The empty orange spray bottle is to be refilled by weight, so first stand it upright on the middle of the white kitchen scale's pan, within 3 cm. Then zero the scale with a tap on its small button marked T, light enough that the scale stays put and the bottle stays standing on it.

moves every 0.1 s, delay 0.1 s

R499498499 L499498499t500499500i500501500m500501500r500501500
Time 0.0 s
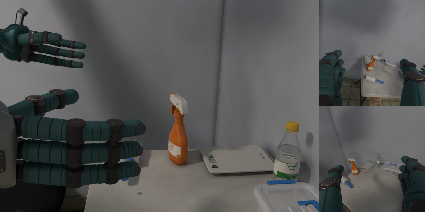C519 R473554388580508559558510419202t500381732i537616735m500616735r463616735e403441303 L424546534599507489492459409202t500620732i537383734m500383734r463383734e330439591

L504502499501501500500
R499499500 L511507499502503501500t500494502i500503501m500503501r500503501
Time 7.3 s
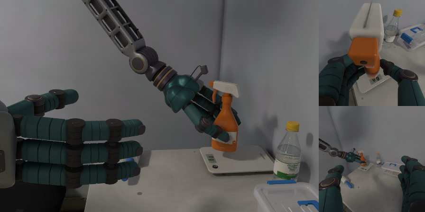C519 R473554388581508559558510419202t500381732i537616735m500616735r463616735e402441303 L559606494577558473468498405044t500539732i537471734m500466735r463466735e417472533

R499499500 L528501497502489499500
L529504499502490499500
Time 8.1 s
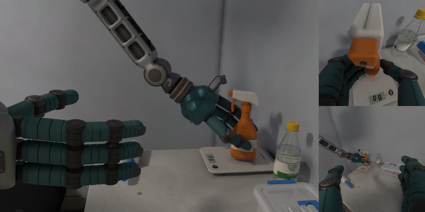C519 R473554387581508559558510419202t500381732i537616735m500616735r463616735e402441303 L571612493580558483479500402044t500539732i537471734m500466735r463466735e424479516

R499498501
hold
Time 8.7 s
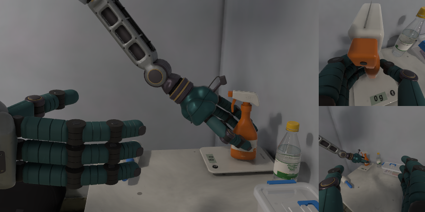C519 R473554388580508559558510419202t500381732i537616735m500616735r463616735e402441303 L571613495580558483480500402044t500539732i537471734m500466735r463466735e424481517

L498502502t500493498i500502499m500505498r500505498
L498500501t500501500i500500499m500499500r500499500
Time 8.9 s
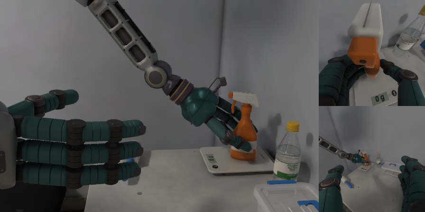C519 R473554388580508559558510419202t500381732i537616735m500616735r463616735e402441303 L571614495580558483480500402045t500539732i537471734m500466735r463466735e424483518

Lt500501500i500499499
Lt500501500i500498500m500498500r500498500
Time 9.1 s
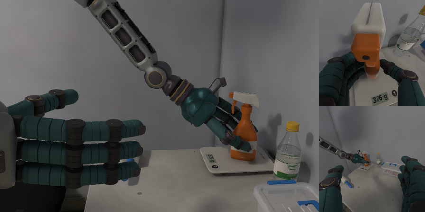C519 R473554388580508559558510419202t500381732i537616735m500616735r463616735e402441303 L571614495580558484480500402048t500541732i537470733m500465735r463465735e424483518

Lt500501500i500497500m500498500r500498500
Lt500503500i500496501m500496500r500496500
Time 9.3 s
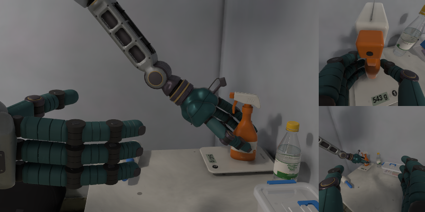C519 R473554388580508559558510419202t500381732i537616735m500616735r463616735e402441303 L571614495580558484480500402050t500542732i537468733m500464735r463464735e424483517

Lt500510500i500487501m500490500r500490500
Lt500516500i500483501m500486500r500486500
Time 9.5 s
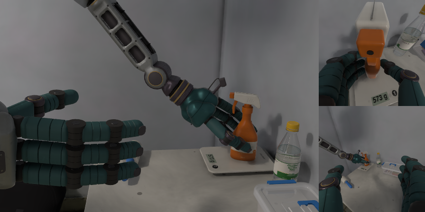C519 R473554388580508559558510419202t500381732i537616735m500616735r463616735e402441303 L571614495580558484480500402056t500545732i537465734m500461735r463461735e424483518

Lt500510499m500489499
Lt500503499i500492500r500494499
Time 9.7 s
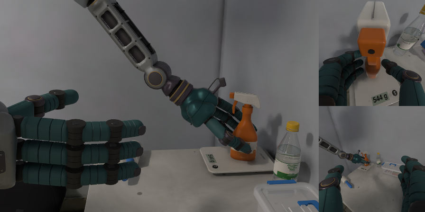C519 R473554388580508559558510419202t500381732i537616735m500616735r463616735e402441303 L571615495580558484480500402075t500555732i537452735m500451735r463451735e424483518

Lt500498500
L494497500t500503500i500494500m500494500r500495500
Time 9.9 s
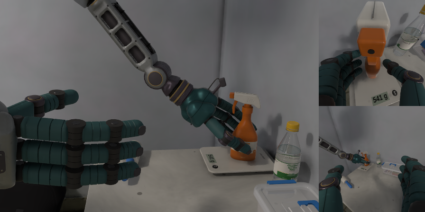C519 R473554388580508559558510419202t500381732i537616735m500616735r463616735e402441303 L571614495580558484480500402075t500553732i537451735m500450734r463450734e424483518

L486496502t500508500i500490500m500491500r500491500
L475495505
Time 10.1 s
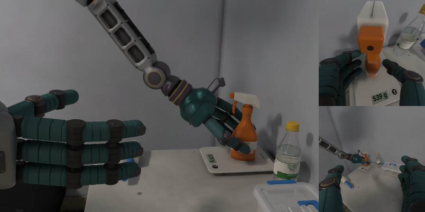C519 R473554388580508559558510419202t500381732i537616735m500616735r463616735e402441303 L567614496580558484480500402085t500558732i537445735m500444734r463445735e424480518

L464495507
L456494505e497473507
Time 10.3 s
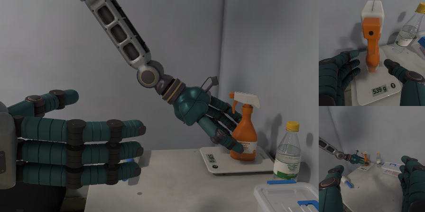C519 R473554388580507559558510419202t500381732i537616735m500616735r463616735e402441303 L559613498580558484480500402091t500561732i537442735m500442734r463442734e423474519

L451494500500500501500
L458493485500501502500
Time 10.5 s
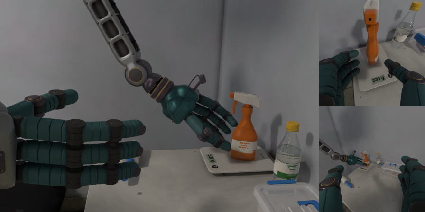C519 R473554388580507559558510419202t500381732i537616735m500616735r463616735e402441303 L548611497580558485481501402091t500561732i537441735m500442734r463441734e423466520

L473494466500501504500
L489495451501501505500
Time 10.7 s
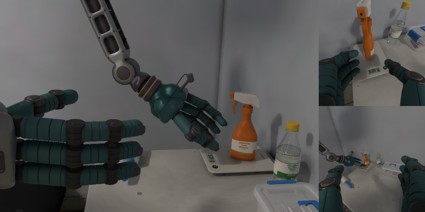C519 R472554388580507559558510419202t500381732i537616735m500616735r463616735e402441303 L543610488579559484479500402091t500561732i537441735m500441734r463441734e423460517

L500495445501500505500e512489451
L503498449501500504500e511495451
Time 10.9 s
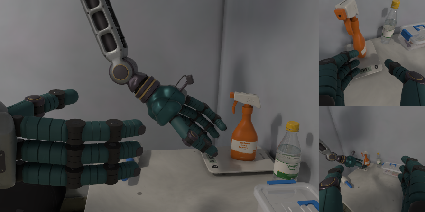C519 R473554388580507559558510419202t500381732i537616735m500616735r463616735e403441303 L544610477577562484479500402092t500561732i537441735m500441734r463441734e425457507

L504501454e509502457
L502506466e507510469
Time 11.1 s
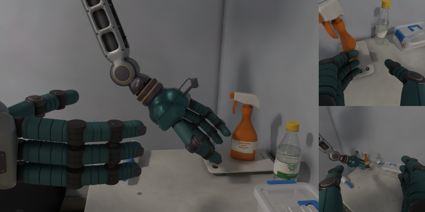C519 R473554388580507559558510419202t500381732i537616735m500616735r463616735e403441303 L544611470576563484479500402092t500561732i537441735m500441734r463441734e427457498

R499498501 L501510480500500501500e505514481
L499509492e503513491
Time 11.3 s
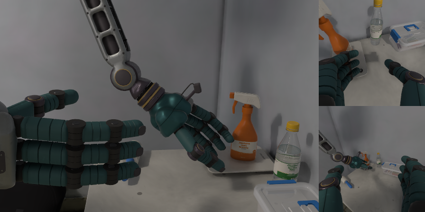C519 R473554387581508559558510419202t500381732i537616735m500616735r463616735e403441303 L545614464575564484480500402092t500561732i537441735m500441734r463441734e428459494

L499502497
R498498502 L498499500
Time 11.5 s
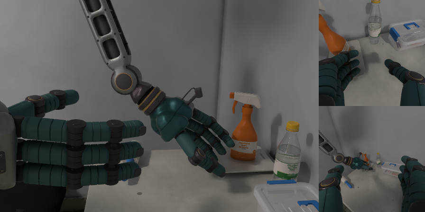C519 R473554387581508559558510419202t500381732i537616735m500616735r463616735e402441303 L545615464576564484479500402092t500561732i537441735m500441734r463441734e428460493

hold
hold
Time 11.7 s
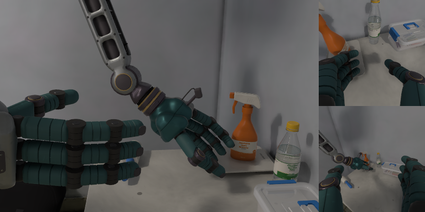C519 R473554388581508559558510419202t500381732i537616735m500616735r463616735e402441303 L545614464576564484479500402092t500561732i537441735m500441734r463441734e428460493

hold
R499498501 L499498501
L499498502
hold
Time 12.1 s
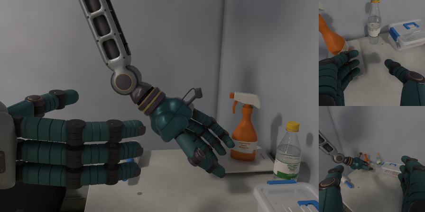C519 R473554388580508559558510419202t500381732i537616735m500616735r463616735e402441303 L545614464576564484479500402092t500561732i537441735m500441734r463441734e428460493

hold
hold
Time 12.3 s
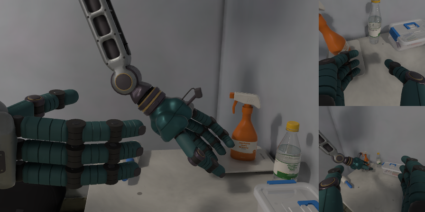C519 R473554388580508559558510419202t500381732i537616735m500616735r463616735e402441303 L545614464576564484479500402092t500561732i537441735m500441734r463441734e428460493

L499499501
L498501500
L498503500
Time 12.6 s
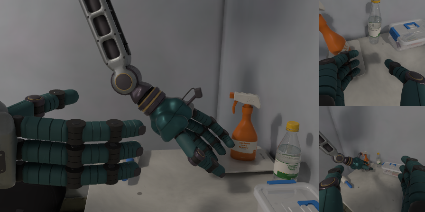C519 R473554388580508559558510419202t500381732i537616735m500616735r463616735e402441303 L545615464575564484479500402092t500561732i537441735m500441734r463441734e428461493

L498504500
L499504501
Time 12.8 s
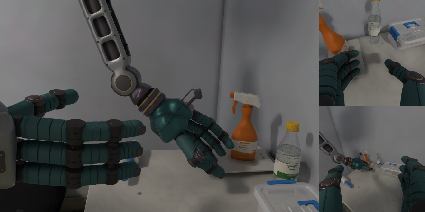C519 R473554387580508559558510419202t500381732i537616735m500616735r463616735e402441303 L545616464575564484479500402092t500561732i537441735m500441734r463441734e429462493

L499504501
L499503501
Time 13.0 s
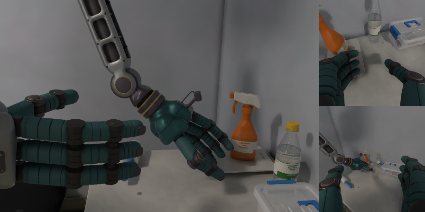C519 R473554387580508559558510419202t500381732i537616735m500616735r463616735e402441303 L545618464576564484479500402092t500561732i537441735m500441734r463441734e429463493

L499503501
L499498501
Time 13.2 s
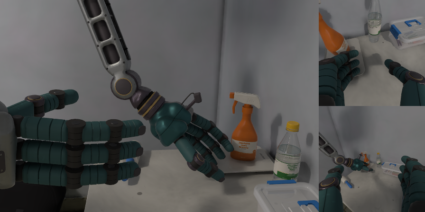C519 R473554388580508559558510419202t500381732i537616735m500616735r463616735e402441303 L545618464576563484479501402092t500561732i537441735m500441734r463442734e429464493

hold
hold
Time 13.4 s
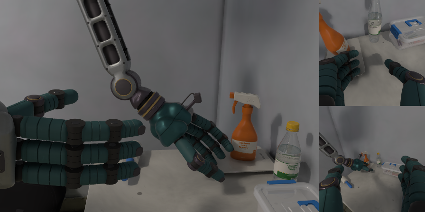C519 R473554387580508559558510419202t500381732i537616735m500616735r463616735e402441303 L545618464576564485479501402092t500561732i537441735m500441734r463442734e429463493

hold
hold
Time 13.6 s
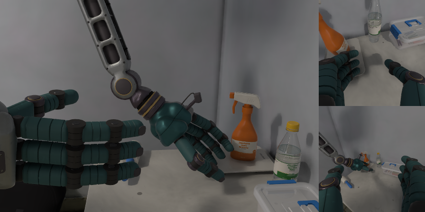C519 R473554388580508559558510419202t500381732i537616735m500616735r463616735e402441303 L545618464576564484479501402092t500561732i537441735m500441734r463442734e429463493

Lr500499501
L499498500
L497488501
L494475502499500499500t500502500i500498500m500498500r500497500
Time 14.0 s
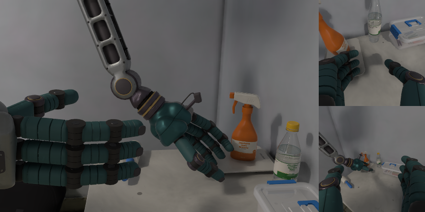C519 R473554388580508559558510419202t500381732i537616735m500616735r463616735e402441303 L544617464575564484479500402092t500561732i537441735m500441734r463441735e429462493

L485467504t500507500i500493500m500493500r500493500
L475466505499500498500t500502500i500498500m500498500r500499499
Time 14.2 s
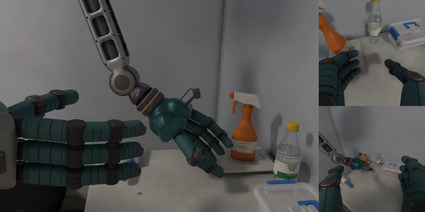C519 R473554388580507559558510419202t500381732i537616735m500616735r463616735e402441303 L541610465576563484480500402095t500563732i537439735m500440734r463439735e427455495

L466469507t500506500i500495500m500494500r500495499e492469508
L461475508499500498500t500509500i500491500m500491500r500492500
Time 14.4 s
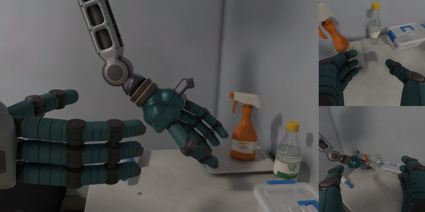C519 R472554388580507559558510419202t500381732i537616735m500616735r463616735e402441303 L534603466577562484480500402100t500565732i537437735m500437734r463437734e425446496

L461479508t500515500i500485500m500485500r500485500
L463481508499501499500t500518500i500482500m500483500r500483500
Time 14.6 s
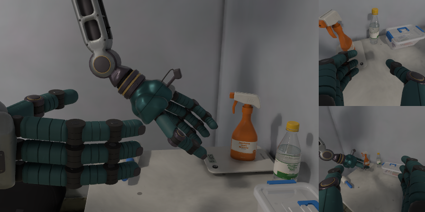C519 R473554387580507559558510419202t500381732i537616735m500616735r463616735e402441303 L525598468578561484480500402114t500572732i537430735m500429735r463430735e423440498

L469483507499501499500t500519500i500482500m500482500r500482500
L476488506t500516500i500482500m500482500r500482500e495491506
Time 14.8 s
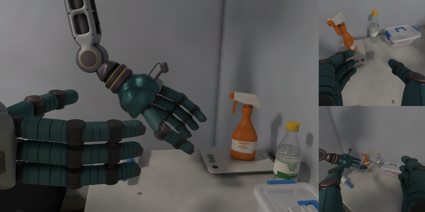C519 R473554388580507559558510419202t500381732i537616735m500616735r463616735e402441303 L518594470579560484480500402136t500583732i537418735m500418735r463419735e421436501

L486493503t500519500i500482500m500482500r500482500e498497501
Lt500520500i500484500m500484500r500484500e500501502
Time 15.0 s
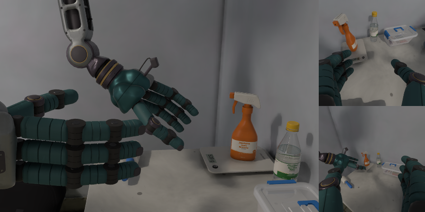C519 R473554388580507559558510419202t500381732i537616735m500616735r463616735e402441303 L515593470579560484480500402152t500590732i537410735m500410735r463410735e420434501

L499498501500500500500t500521500i500487500m500487500r500482500
Lt500520500i500484500m500488501r500484500
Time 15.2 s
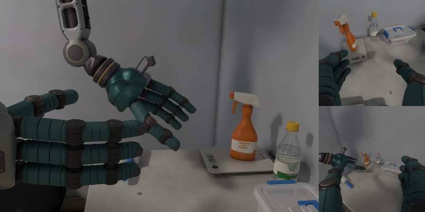C519 R473554387580507559558510419202t500381732i537616735m500616735r463616735e402441303 L515593470579560484480500402175t500602732i537399735m500399735r463399735e420434501

Lt500510501i500491501r500492501
Lt500503501i500491500m500491500r500493500
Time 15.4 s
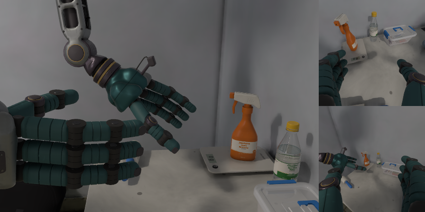C519 R473554388580508559558510419202t500381732i537616735m500616735r463616735e403441303 L515593470579560484480500402195t500615732i537389735m500391735r463388735e420434501

Lt500505499m500493499
Lt500504499i500497499
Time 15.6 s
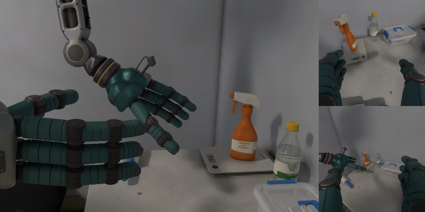C519 R473554388580508559558510419202t500381732i537616735m500616735r463616735e403441303 L515593470579560484480500402201t500616733i537385735m500387735r463385735e420434501

hold
hold
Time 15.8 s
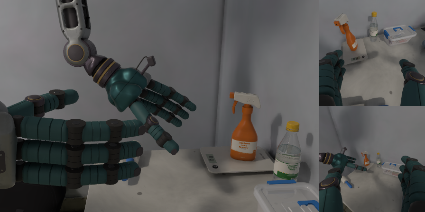C519 R473554388580508559558510419202t500381732i537616735m500616735r463616735e402441303 L515593470579560484480500402202t500620732i537384735m500384735r463383735e420434501

hold
hold
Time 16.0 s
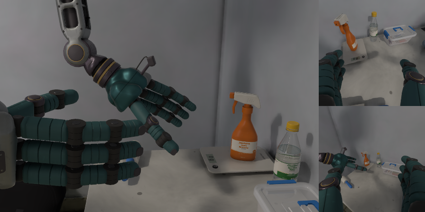C519 R473554388580508559558510419202t500381732i537616735m500616735r463616735e402441303 L515593470579560484480500402202t500620732i537384735m500384735r463383735e420434501

hold
hold
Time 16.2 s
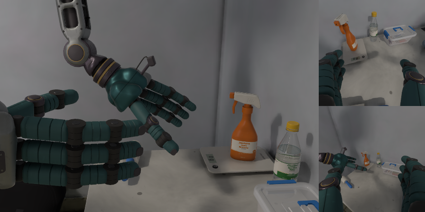C519 R473554388580508559558510419202t500381732i537616735m500616735r463616735e402441303 L515593470579560484480500402202t500620732i537384735m500384735r463383735e420434501

hold
hold
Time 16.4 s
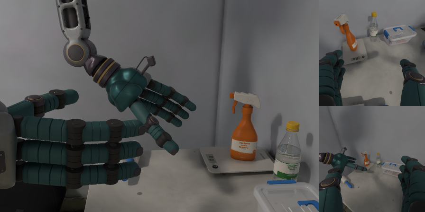C519 R473554388580508559558510419202t500381732i537616735m500616735r463616735e402441303 L515593470579560484480500402202t500620732i537384735m500384735r463383735e420434501

hold
hold
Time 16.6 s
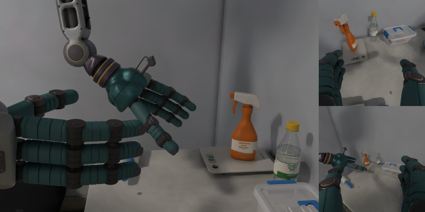C519 R473554388580508559558510419202t500381732i537616735m500616735r463616735e402441303 L515593470579560484480500402202t500620732i537384735m500384735r463383735e420434501

done
